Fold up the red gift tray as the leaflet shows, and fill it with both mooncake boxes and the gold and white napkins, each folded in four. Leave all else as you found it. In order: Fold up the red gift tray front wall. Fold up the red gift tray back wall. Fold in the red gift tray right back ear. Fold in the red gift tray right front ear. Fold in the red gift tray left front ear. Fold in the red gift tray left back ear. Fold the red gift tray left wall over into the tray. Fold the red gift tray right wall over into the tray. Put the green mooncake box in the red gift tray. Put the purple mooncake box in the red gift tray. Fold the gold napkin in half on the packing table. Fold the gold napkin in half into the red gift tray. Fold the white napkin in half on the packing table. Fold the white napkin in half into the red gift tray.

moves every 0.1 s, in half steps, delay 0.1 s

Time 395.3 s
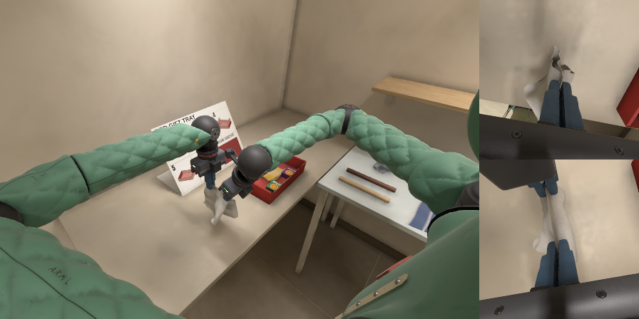C536 R495644391466590529566501575003e610600455 L481644404504600495567501574003e407578304

R522498550498494502500e570502504 L518498548498494502500
R522502550496496504500e574508502 L520502548498498504500
R524504550496498506500 L524504550498500506500
R526506552494500505500 L526506552496500506500
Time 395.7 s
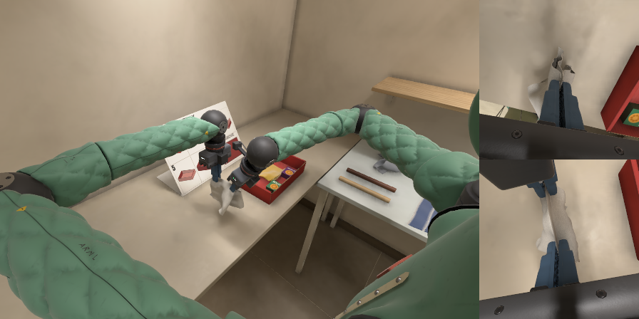C536 R500644402463589526564504577003e625599456 L485645414502600493565504576003e412578315

R524506552494500505500 L526506552494500505500
R524506550494500505500 L524506550494500505500
R524506548496500506500 L524508548496500506500
R524510544496500506500 L523510542496500506500
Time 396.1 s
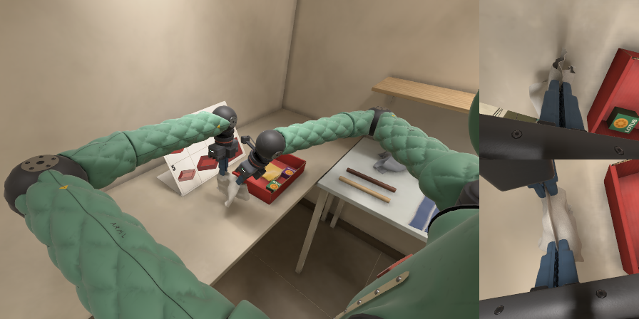C536 R505646413460589521563510577003e640601455 L490646426499599488564510576003e421578328

R523514536494500505500e553508490 L523514536496500506500
R523516532494500505500 L523514534494500505500
R523516532494500505500 L523516532494500505500
R523516534494500503500 L523514532496500506500
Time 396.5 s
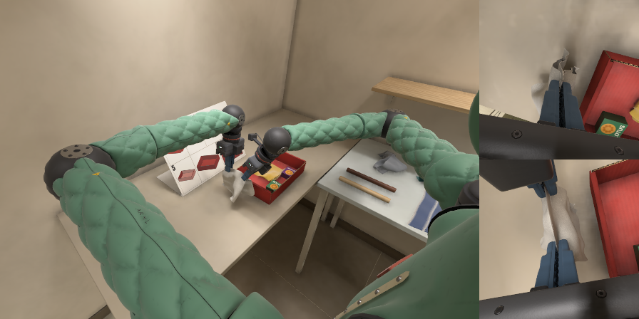C536 R510649422456588518563516576003e652602453 L495650434495599484564516576003e429579338

R523514532494500505500 L525516532496500506500
R525516532494500505500 L525516532494500505500
R527518532491500507500 L526520530491500507500
R528520530491500507500 L528520530491500509500
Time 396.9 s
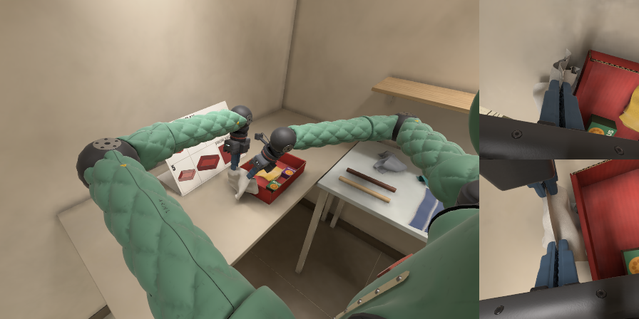C536 R515653429453587514562522575003e663604450 L501653442491597479563521575003e438580347

R528520528491500507500 L528518530491500509500
R526518528491500507500 L526514528493500507500
R524514526491500507500e537504485 L524514526494500505500
R522512524493500507500e533498487 L522514524494502505500
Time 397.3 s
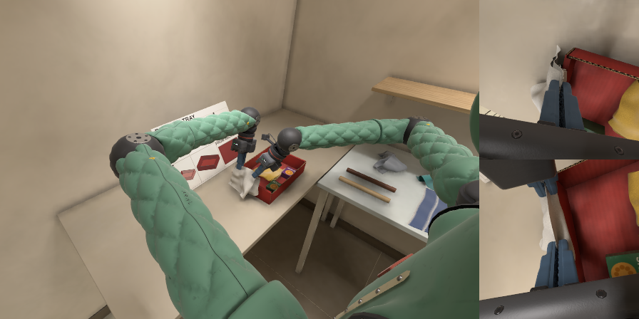C536 R521658436449585508561530574003e674606447 L506658449486595473561530573003e448582356

R522512524494500505500 L522512524494502505500
R522514524494500503500 L522512524494500505500
R520514522496500504500 L522514524496500506500
R518514520496500504500 L520516522498500504500
